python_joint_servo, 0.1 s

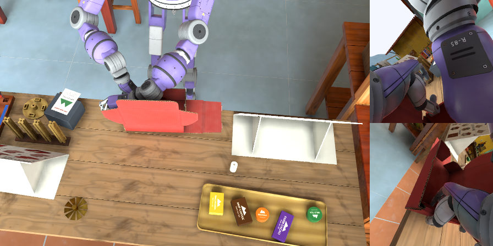R joints 58 32 -48 95 45 -67 -40, 522 -121 814, 28 -31 -91, 27 93 -23, 17, tips 13 28 124, 16 73 125, 6 47 64, -10 43 56. L joints 81 -6 -56 33 99 -47 -82, 599 -171 871, 18 -37 -91, -7 92 -38, 29, tips 16 -16 107, 16 -76 107, 6 -44 74, -10 -40 66. Torso joints 455. Base. Camera 1316 214 2142, -48 -6 -88, -10 100 -2
right.servo_j([1.009, 0.560, -0.830, 1.659, 0.777, -1.177, -0.701])
right.gripper.move(0.017)
right.move_thumb(0.013, 0.028, 0.124)
right.move_index(0.016, 0.073, 0.125)
right.move_middle(0.006, 0.047, 0.064)
right.move_ring(-0.010, 0.043, 0.056)
left.servo_j([1.422, -0.109, -0.969, 0.577, 1.732, -0.820, -1.427])
left.gripper.move(0.029)
left.move_thumb(0.016, -0.016, 0.107)
left.move_index(0.016, -0.076, 0.107)
left.move_middle(0.006, -0.044, 0.074)
left.move_ring(-0.010, -0.040, 0.066)
torso.move(0.455)
base.move(0.000, 0.000, 0.000)

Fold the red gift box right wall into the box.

right.servo_j([1.013, 0.551, -0.833, 1.648, 0.770, -1.177, -0.697])
right.gripper.move(0.011)
right.move_thumb(0.015, 0.033, 0.123)
right.move_index(0.016, 0.070, 0.125)
right.move_middle(0.006, 0.043, 0.073)
right.move_ring(-0.010, 0.040, 0.065)
left.servo_j([1.409, -0.133, -0.918, 0.486, 1.781, -0.843, -1.552])
left.gripper.move(0.032)
left.move_thumb(0.016, -0.009, 0.104)
torso.move(0.454)
